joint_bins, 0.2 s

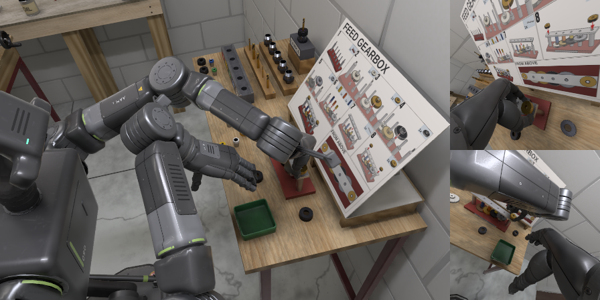R joints 117 15 -68 107 -104 111 -94, 437 8 210, 0 0 -100, 100 0 0, 96, tips 15 -12 123, 21 106 124, 4 106 125, -13 107 122, -28 104 102. L joints 121 7 -106 65 79 -97 103, 637 83 109, 0 0 -100, -64 -77 0, 17, tips 15 -25 124, 15 -68 126, 7 -45 62, -10 -42 56, -22 -42 51. Torso joints 184. Base. Camera 440 -418 782, 2 67 -74, 98 -14 -10

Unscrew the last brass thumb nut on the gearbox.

129 128 129 128 129 129 128 255 128 128 128 128 128 128 128 128 128 128 128 128 128 128 128 133 150 130 159 122 161 86 62 128 130 128 128 124 128 128 129 132 128 129 130 128 129 130 127 128 128 128
